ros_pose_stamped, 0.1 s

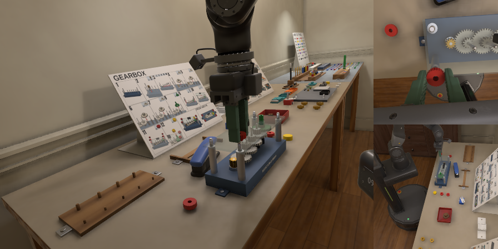R 403 -104 132, 0 0 -100, -51 -86 0, 27. Base. Camera 437 336 287, 14 -95 -28, -99 -11 -12
pose: {position: {x: 0.4026, y: -0.1042, z: 0.1319}, orientation: {x: -0.964, y: 0.267, z: -0.001, w: 0.000}}
gripper: {position: 0.0267}
base: {forward: 0.0000, left: 0.0000, turn_left: 0.000}

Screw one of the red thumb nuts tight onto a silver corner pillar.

pose: {position: {x: 0.4022, y: -0.1044, z: 0.1265}, orientation: {x: -0.964, y: 0.267, z: -0.001, w: 0.000}}
gripper: {position: 0.0162}
